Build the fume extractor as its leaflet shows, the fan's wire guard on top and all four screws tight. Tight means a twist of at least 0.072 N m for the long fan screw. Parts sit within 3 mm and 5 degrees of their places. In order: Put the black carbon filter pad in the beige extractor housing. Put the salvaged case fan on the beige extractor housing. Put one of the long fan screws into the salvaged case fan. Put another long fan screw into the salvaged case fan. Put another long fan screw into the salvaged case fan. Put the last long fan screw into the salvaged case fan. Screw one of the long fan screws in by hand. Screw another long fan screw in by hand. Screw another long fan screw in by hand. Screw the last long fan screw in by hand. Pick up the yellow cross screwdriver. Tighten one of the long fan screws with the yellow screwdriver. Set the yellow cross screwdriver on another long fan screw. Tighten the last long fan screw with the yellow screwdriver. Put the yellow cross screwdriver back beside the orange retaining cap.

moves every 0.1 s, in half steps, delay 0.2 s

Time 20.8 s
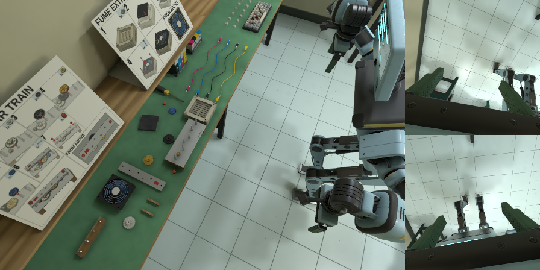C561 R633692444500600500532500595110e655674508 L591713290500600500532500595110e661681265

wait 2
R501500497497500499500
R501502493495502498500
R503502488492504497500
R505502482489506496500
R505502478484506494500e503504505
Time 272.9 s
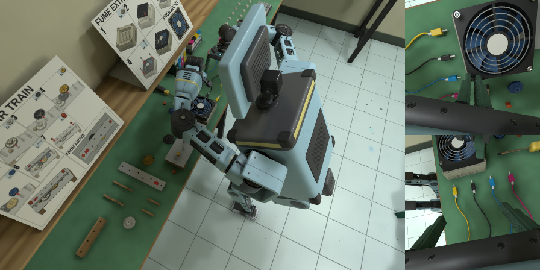C561 R515749476477586455410499544110e600720518 L488756449500600500417500445008e477705373

L502500499500520500500
hold
L502500499500500500500
hold
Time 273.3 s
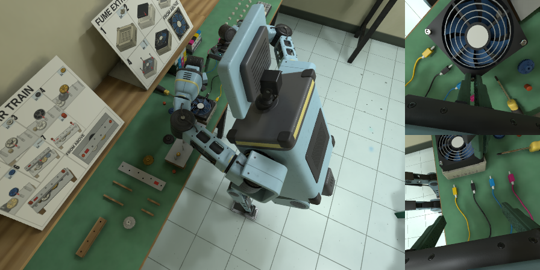C561 R515749476477586455410499544110e600720518 L488756449500600501402500479008e477705373

L500500500500500500507
hold
hold
hold
L500500500500488500500
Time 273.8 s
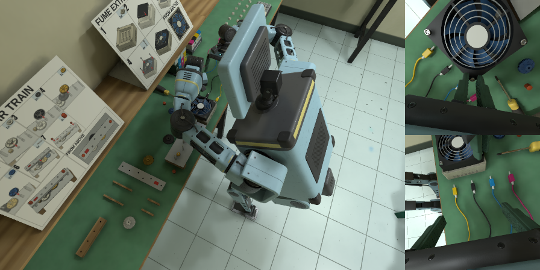C561 R515749476477586455410499544110e600720518 L488756449500600501402500480015e477705373

L500500500500466500500
L502500499500440500500
L500500500500414500500e501496502
L500500500500400500500
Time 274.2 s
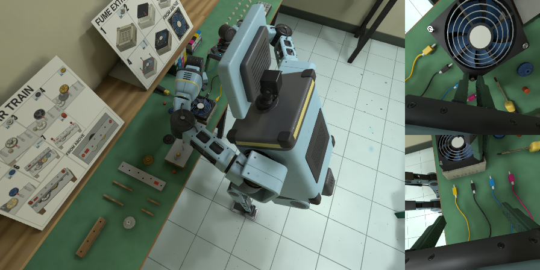C561 R515749476477586455410499544110e600720518 L488756449500600501405500469015e477705373

L500500500500394500500e501492497
L500498500502394499500
L500500500502394499500e500488496
Re500504500 L499502498499394498500
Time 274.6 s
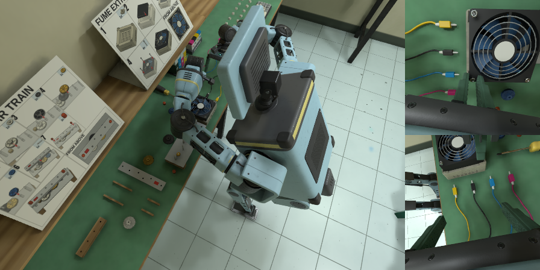C561 R515749476477586455410499544110e600720518 L488756449499600500439500421015e477704373

L500500500499394498500
L500502500500394500500e502494504
L500498500500392500500
L500498500500392500500
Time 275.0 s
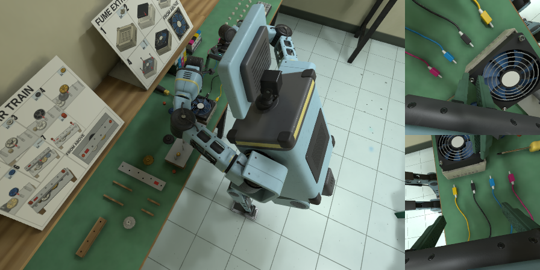C561 R515749476477586455410499544110e600720518 L488756449500600500522500403015e477703373

L500500500500394500500e500492500
L500500500500394500500
L500500500502394499500e501488497
L500500500502394499500
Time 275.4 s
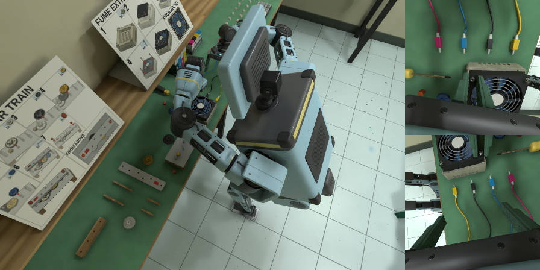C561 R515749476477586455410499544110e600720518 L488756449499600500585501448015e478701373

L498500501500394500500e504486500
L500500500499394498500
L500500500499394498500
L500498500502392499500e503486501
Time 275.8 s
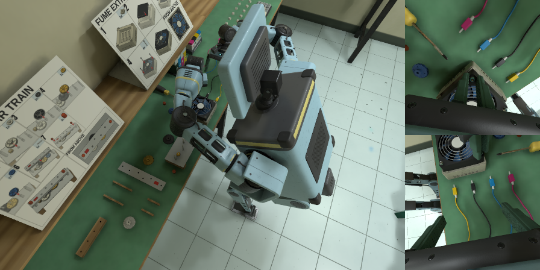C561 R515749476477586455410499544110e600720518 L488756449499600501599500513015e478699373

L500500500500392500500
L500498500500394500500
L500500500500394500500e504486500
L500500500502394499500
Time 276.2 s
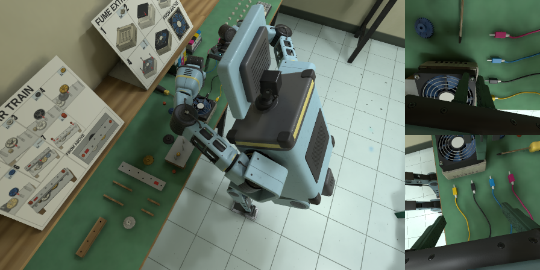C561 R515749476477586455410499544110e600720518 L488756449500600500552500586015e479696373

L500500500502394499500e504484498
L500500500500394500500
L500500500500394500500
L500500500500406500500e507484501
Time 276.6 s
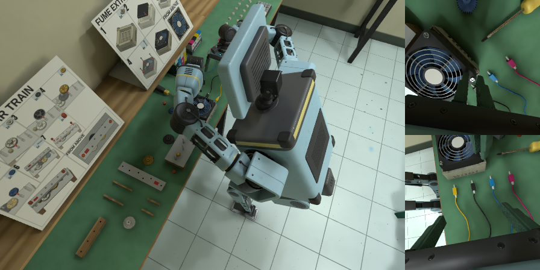C561 R515749476477586455410499544110e600720518 L488756449500600501486499599015e480694373

L499500498500426500500
L501498502500452500500
hold
L500500500500496500500
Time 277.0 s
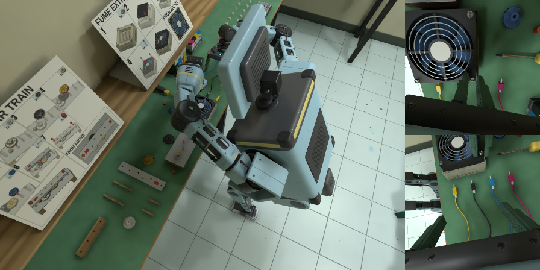C561 R515749476477586455410499544110e600720518 L488756449500600500424500565015e481691373

hold
hold
L500500500500500500497
hold
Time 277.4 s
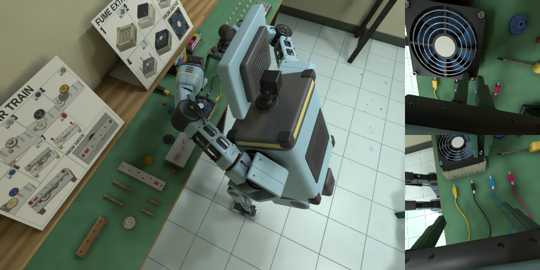C561 R515749476477586455410499544110e600720518 L488755449500600500415500553015e481690373

L500500500500500500497
hold
L500500500500500500497
hold
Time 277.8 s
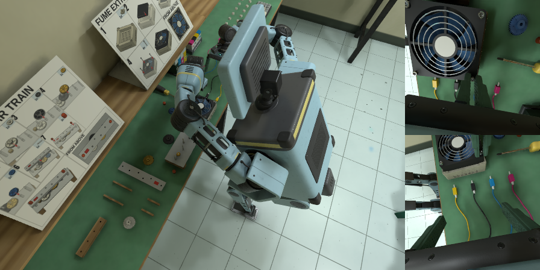C561 R515749476477586455410499544110e600720518 L488755449500600500415500553009e481690373

L500500500500512500500
L500500500500534500500
L500502500500560500500e498504501
L500502500500586500500
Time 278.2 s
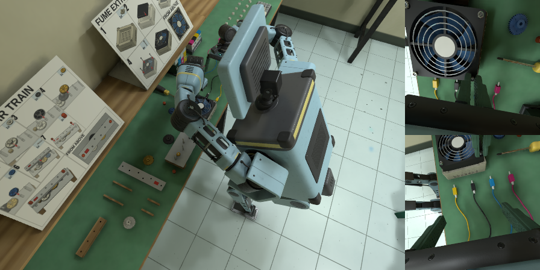C561 R515749476477586455410499544110e600720518 L488755449500600500417499555008e481691373

L500502500500600500500
L502502499500606500500
L502502499500606500500e495512498
L500502500500606500500
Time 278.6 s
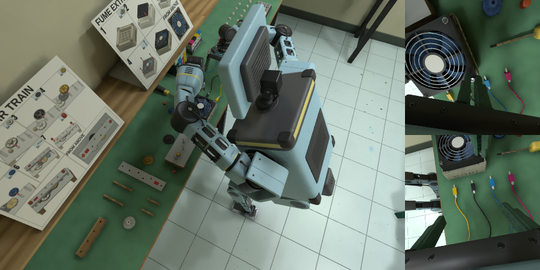C561 R515749476477586455410499544110e600720518 L488755449500600500461499592008e480693373

L500502500500606500500
L500502500498606501500e497516504
L500502500498606501500
L500500500500606500500e497508499
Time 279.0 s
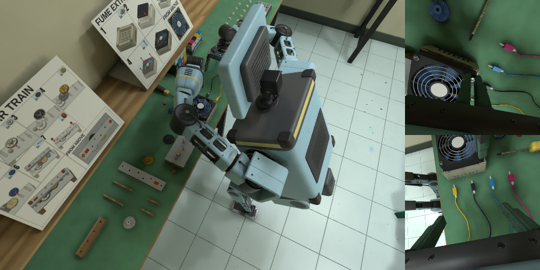C561 R515749476477586455410499544110e600720518 L488755449500600501528499596008e479696372

L500500500500608500500
L500500500500608500500
L500500500500606500500e497510499
L500500500498606501500
